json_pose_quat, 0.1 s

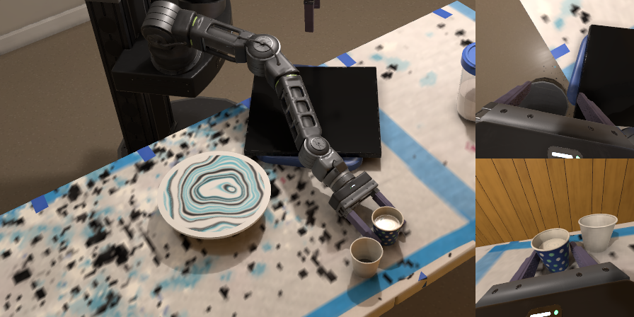R 741 -692 28, 75 -59 -29, -62 -79 0, 72. L 462 -33 155, 0 0 -100, 0 -100 0, 110. Camera 725 -1697 1298, -22 66 -71, 97 23 -8
{"right": {"position": [0.741, -0.692, 0.028], "rotation": [0.194, 0.761, -0.261, 0.562], "gripper": 0.072}, "left": {"position": [0.462, -0.033, 0.155], "rotation": [0.001, -1.000, 0.000, 0.000], "gripper": 0.110}}

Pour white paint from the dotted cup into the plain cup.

{"right": {"gripper": 0.069}, "left": {"position": [0.461, -0.033, 0.155], "rotation": [0.000, -1.000, 0.000, 0.000]}}
